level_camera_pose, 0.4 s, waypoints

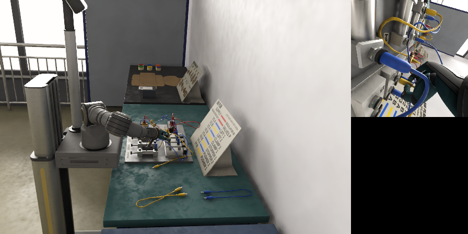R 15 745 1458, 87 47 17, -18 -4 98, 1, tips 14 28 90, 16 46 92, 6 38 53. Base. Camera 832, 2 39 92, 100 -6 0
R504686615587547517482496598001t500500500i500500500m500500500 B500500500

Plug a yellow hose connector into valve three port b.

R504688615587547517482496598000t503521487i505480484
